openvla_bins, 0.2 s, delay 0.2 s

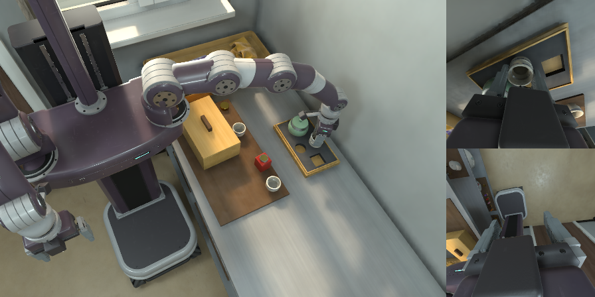R -368 228 784, -3 53 85, -88 38 -27, 94. L 364 -44 1273, -2 53 85, -20 83 -52, 51. Base. Camera 1107, 3 -53 -85

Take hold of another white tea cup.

128 128 128 128 128 128 255 128 128 128 128 128 128 183 128 128 128
